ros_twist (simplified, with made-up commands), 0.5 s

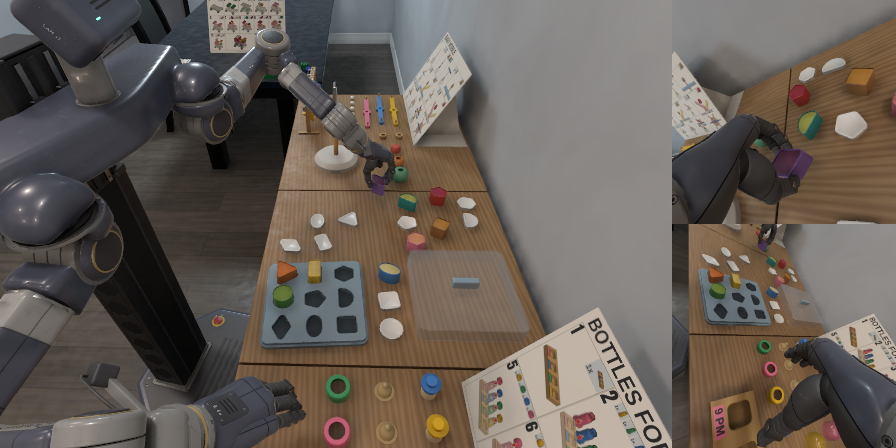R 400 -360 212, 0 0 -100, 50 86 0, 96, tips 15 -12 123, 21 106 124, 4 106 125, -13 107 122, -28 104 102. L 473 376 94, 0 0 -100, -78 -62 0, 32, tips 15 -22 124, 24 -69 126, 6 -70 125, -10 -42 57, -21 -41 52. Camera 564 -514 759, -17 71 -68, 97 22 -2

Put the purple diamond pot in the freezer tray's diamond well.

right_twist: {linear: {x: 0.000, y: 0.000, z: 0.000}, angular: {x: 0.00, y: 0.00, z: 0.00}}
right_gripper: {position: 0.096}
right_thumb: {thumb_x: 0.000, thumb_y: 0.000, thumb_z: 0.000}
right_index: {index_x: 0.000, index_y: 0.000, index_z: 0.000}
right_middle: {middle_x: 0.000, middle_y: 0.000, middle_z: 0.000}
right_ring: {ring_x: 0.000, ring_y: 0.000, ring_z: 0.000}
right_little: {little_x: 0.000, little_y: 0.000, little_z: 0.000}
left_twist: {linear: {x: -0.045, y: -0.147, z: 0.006}, angular: {x: 0.00, y: -0.01, z: -0.14}}
left_gripper: {position: 0.018}
left_thumb: {thumb_x: 0.000, thumb_y: 0.000, thumb_z: 0.000}
left_index: {index_x: 0.000, index_y: 0.000, index_z: 0.000}
left_middle: {middle_x: 0.000, middle_y: 0.000, middle_z: 0.000}
left_ring: {ring_x: 0.000, ring_y: 0.000, ring_z: 0.000}
left_little: {little_x: 0.000, little_y: 0.000, little_z: 0.000}
